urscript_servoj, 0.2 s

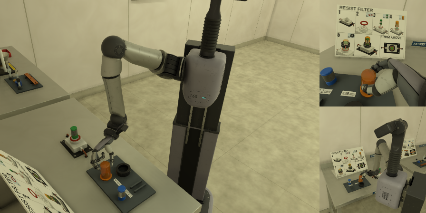R joints 128 35 -17 125 -25 57 49, 448 -293 62, 53 45 -72, 65 -76 0, 34, tips 13 15 104, 20 61 105, 6 61 105, -8 34 50. Torso joints 834. Base. Camera 1086 56 776, -83 -20 -52, -27 96 7
servoj([2.2293, 0.6063, -0.2963, 2.1895, -0.4417, 0.9898, 0.8490])
rq_move(149)
set_thumb([0.013, 0.015, 0.104])
set_index([0.020, 0.061, 0.105])
set_middle([0.006, 0.061, 0.105])
set_ring([-0.008, 0.034, 0.050])
set_torso([0.834])
set_base([0.000, 0.000, 0.0000])

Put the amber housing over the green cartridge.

servoj([2.2794, 0.5923, -0.3196, 2.2196, -0.4397, 0.9764, 0.8522])
rq_move(196)
set_thumb([0.014, 0.027, 0.102])
set_index([0.019, 0.055, 0.104])
set_middle([0.006, 0.055, 0.103])
set_ring([-0.008, 0.034, 0.049])
set_base([0.000, 0.000, 0.0003])
